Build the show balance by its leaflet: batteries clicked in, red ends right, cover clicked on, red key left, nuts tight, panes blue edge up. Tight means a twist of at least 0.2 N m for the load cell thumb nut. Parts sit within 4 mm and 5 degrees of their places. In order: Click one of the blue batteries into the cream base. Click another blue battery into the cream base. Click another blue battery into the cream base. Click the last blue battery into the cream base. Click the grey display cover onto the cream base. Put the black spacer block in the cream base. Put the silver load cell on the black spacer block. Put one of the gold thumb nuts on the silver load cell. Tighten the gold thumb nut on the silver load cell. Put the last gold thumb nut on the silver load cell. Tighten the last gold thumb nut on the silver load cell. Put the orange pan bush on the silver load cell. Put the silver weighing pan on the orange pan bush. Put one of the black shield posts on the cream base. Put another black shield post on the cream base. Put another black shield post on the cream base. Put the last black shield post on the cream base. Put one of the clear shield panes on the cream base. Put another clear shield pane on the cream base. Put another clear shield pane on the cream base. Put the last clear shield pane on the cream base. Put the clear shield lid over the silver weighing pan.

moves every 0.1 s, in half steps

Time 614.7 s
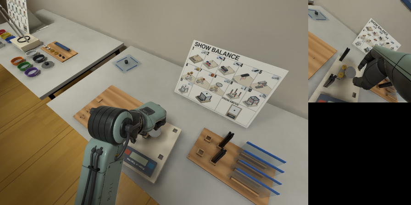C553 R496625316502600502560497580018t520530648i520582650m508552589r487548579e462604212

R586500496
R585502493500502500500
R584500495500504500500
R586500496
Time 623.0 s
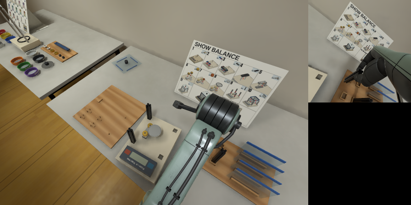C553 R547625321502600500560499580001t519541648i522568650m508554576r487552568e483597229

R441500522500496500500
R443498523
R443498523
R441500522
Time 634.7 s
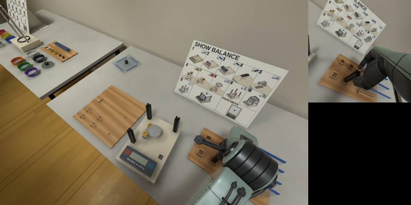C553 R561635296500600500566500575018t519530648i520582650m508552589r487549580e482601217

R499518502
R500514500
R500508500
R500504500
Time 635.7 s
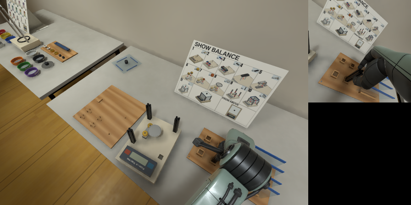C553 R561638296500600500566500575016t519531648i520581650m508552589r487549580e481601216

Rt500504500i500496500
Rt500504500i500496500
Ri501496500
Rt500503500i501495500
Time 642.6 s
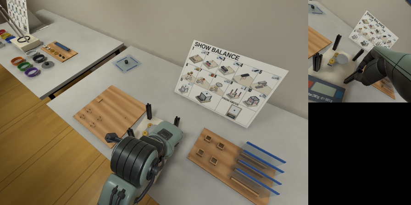C553 R505629300499600502560499580000t520544648i523567649m508554576r487552568e459606199

hold
R500500500
hold
hold
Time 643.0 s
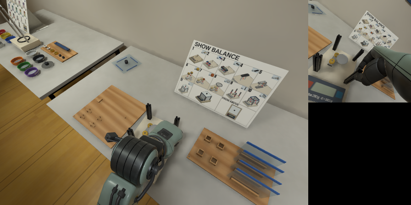C553 R505629300499600502560499580000t520544648i523567649m508554576r487552568e459606199

hold
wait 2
R500500500t503511496i501491497
R498498499
R498496499
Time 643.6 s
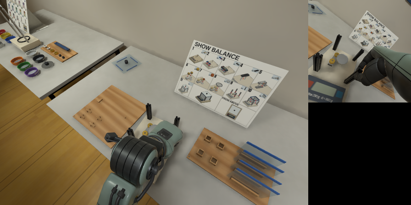C553 R505629300499600502560499580000t521544648i522568650m508554576r487552568e459606199

R498494499
R497496501
R497500501
hold
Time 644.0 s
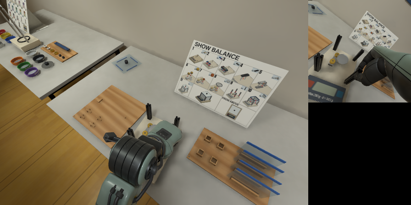C553 R505629300499600502560499580000t521544648i522568650m508554576r487552568e459606199

R500502500
R500502500
R500502500
R500502500
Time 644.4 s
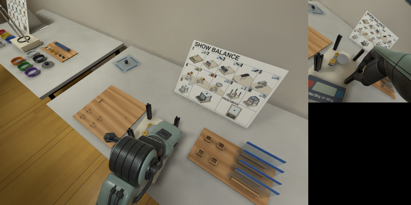C553 R505629300499600502560499580000t521544648i522568650m508554576r487552568e459606199

R500504500
hold
R498504499
hold
R500500500
hold
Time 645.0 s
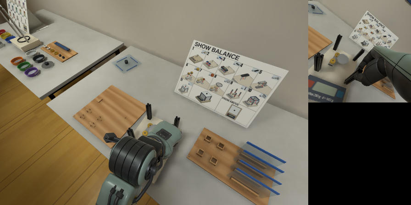C553 R505629300499600502560499580000t521544648i522568650m508554576r487552568e459606199

hold
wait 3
R500498500
R500494500
R502492501
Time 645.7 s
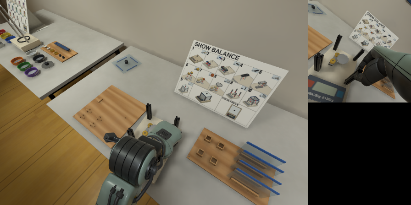C553 R504629300499600502560499580000t521544648i522568650m508554576r487552568e459606199

R503492502
R503494502
R503498502
hold
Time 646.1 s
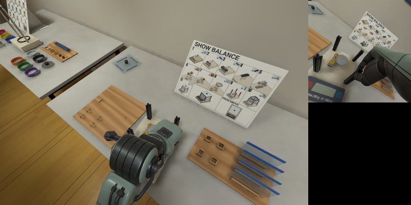C553 R505628300499600502560499580000t521544648i522568650m508554576r487552568e460606200

R500502500
R500502500
hold
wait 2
R500500500
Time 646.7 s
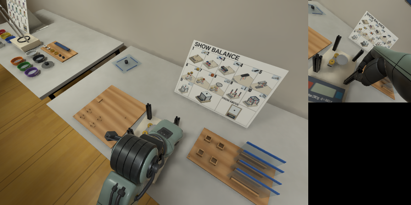C553 R505628300499600502560499580000t521544648i522568650m508554576r487552568e460606200

R502502501
hold
R500502500
hold
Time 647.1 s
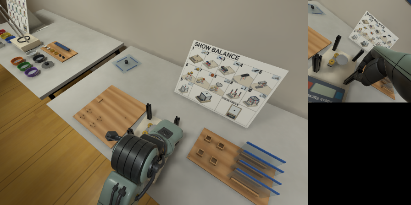C553 R505629300499600502560499580000t521544648i522568650m508554576r487552568e460605200

R498502499
R500504500
hold
R500502500
hold
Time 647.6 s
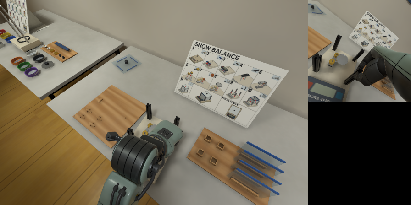C553 R505630301499600502560499580000t521544648i522568650m508554576r487552568e460605200

R500504500
hold
R500500500
hold
R500500500
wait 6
Rt501510497i501489496
hold
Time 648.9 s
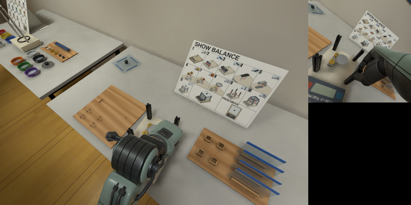C553 R505629301499600502560499580000t521544648i522568650m508554576r487552568e460606200

hold
hold
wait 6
R501500503
hold
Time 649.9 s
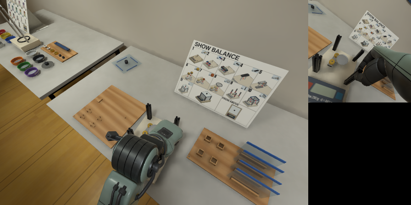C553 R505629301499600502560499580000t520544648i522567649m508554576r487552568e460606200

hold
R500498500
hold
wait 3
R500500500
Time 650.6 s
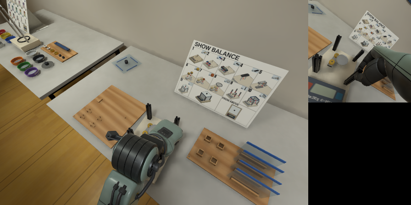C553 R505629301499600502560499580000t520544648i522567649m508554576r487552568e460605200

R500502500
hold
R500502500
R500504500
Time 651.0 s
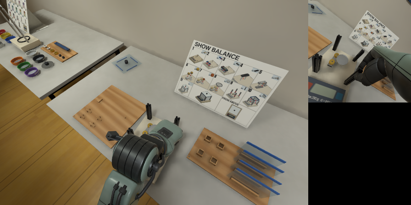C553 R505630301499600502560499580000t520544648i522567649m508554576r487552568e460605200

hold
R499504497
R499506497
R499508497
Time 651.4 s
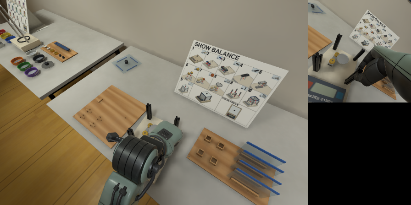C553 R505631301499600502560499580000t519543648i522569650m508554576r487552568e459606199

R499506497
R498506499
R498506499
R499508497
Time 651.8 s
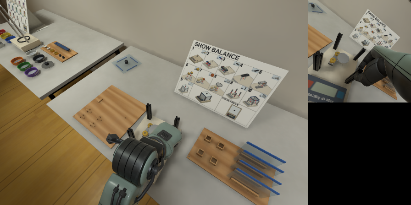C553 R505632300499600502560499580000t519542648i522569650m508554576r487552568e459606198

R499508497
R499508497
R498508499
R498506499
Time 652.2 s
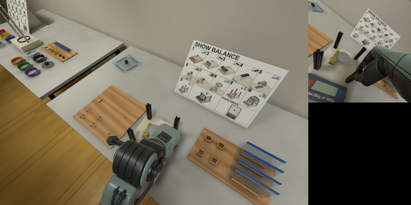C553 R505634300499600502560499580000t519542648i522568650m508554576r487552568e458606197

R498506499
R500506500
hold
R501502498
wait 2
Rt502510497i501491497
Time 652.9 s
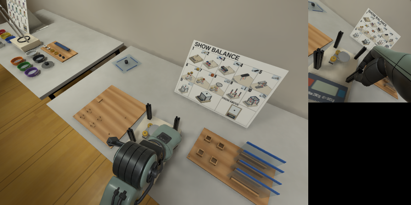C553 R505635300499600502560499580000t519542648i522569650m508554576r487552568e458606197

Rt501504499i501497499
Rt500499500i500501500
hold
Rt500499500
R500502500t500499500i499501500
Rt500498500i499503500
Rt501498500
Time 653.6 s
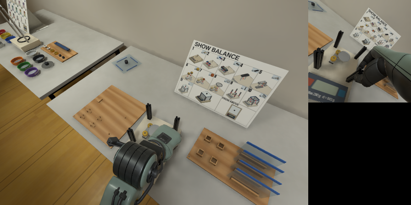C553 R505635299499600502560499580005t519539648i521572650m508554576r487552568e458606197

hold
Ri500501500m500500502r500499502
Rt500499500i500502500m500501505r500498506
Rt500496500i500505500m500499505r500497508
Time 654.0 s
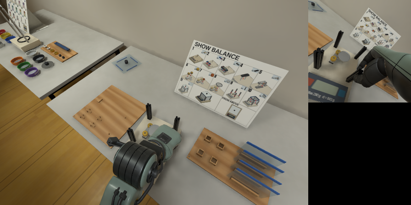C553 R505635299499600502560499580007t520538648i521574650m508554579r487550572e458606197

Rt500494500i499506500m500499508r500498508
Ri499505500m499500505r500499506
Rm499501504
Rm500500503r500500502
Rt500499500i500501500m500500502
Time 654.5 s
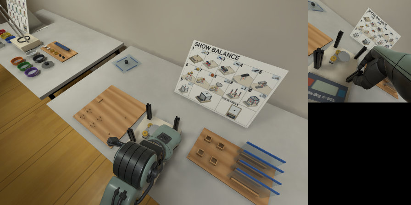C553 R505635300499600502560499580015t520532648i520580650m508553587r487549579e458606197

Rm500500502
Rt500499500m500500502
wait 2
R500496500
R500492500
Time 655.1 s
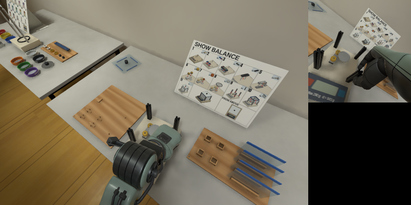C553 R505634300499600502560499580016t519532648i521581650m508553589r487549579e458606197

R500486500
R500482500
R500476500
R500474500
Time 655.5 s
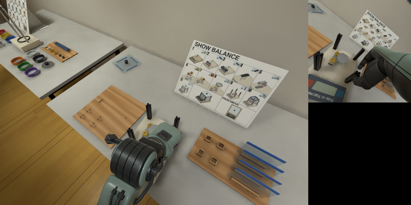C553 R505630299499600502560499580016t519532648i521581650m508553589r487549580e459606198

R500474500
R500478500
R501486503
hold
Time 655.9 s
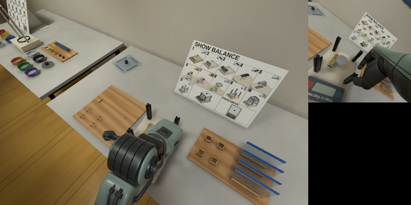C553 R505626300499600502560499580016t519532648i521581650m508553589r487549580e460605200

R500500500
hold
R501500498t500501500i500499500
R509498496t500504500i500496500
R520496494
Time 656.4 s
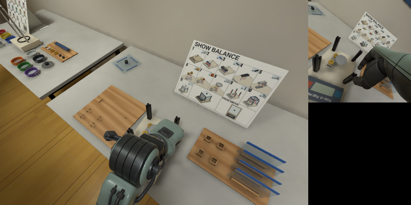C553 R506626299499600502560499580013t520534648i521579650m508553589r487549580e460605200

R534496488t500504500i500496500
R546496484498498499500t500501500
R558494480t501505499i501494499m500499499r500500498
R566492478498500499500t500501500i500499500m500499501r500500501
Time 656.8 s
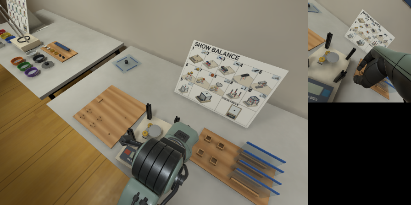C553 R517625295499600502559499581006t520538648i521574650m508553589r487549579e461605202

R570492476497500498500t500502500i500497500m500499500r500499500
R570494476t500505499i501494499m500500498r500500498
R570498476t500499500i500501500m500501500r500500501
R570502476r500500501
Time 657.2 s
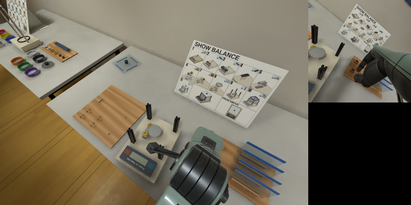C553 R533624290500600500559500581004t520539648i521572649m508553588r487548579e466605206

R570504476
R570506476
R570508476
R568508475
